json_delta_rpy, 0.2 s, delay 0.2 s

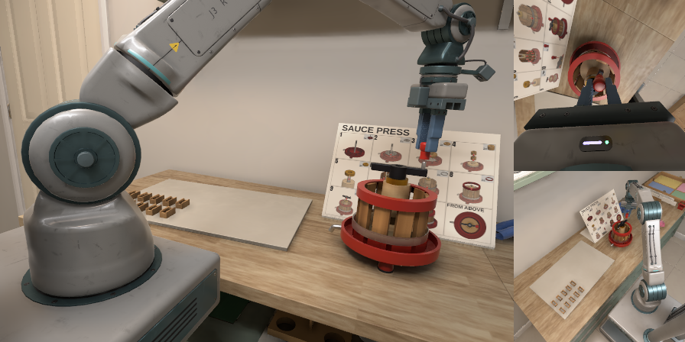R 516 -408 256, 0 0 -100, -88 -48 0, 22. Base. Camera -193 -337 344, 89 38 -24, 41 -91 4

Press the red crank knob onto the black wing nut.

{"arm": {"position": {"x": -0.5, "y": -0.5, "z": -3.5}, "grip": 0.00}}
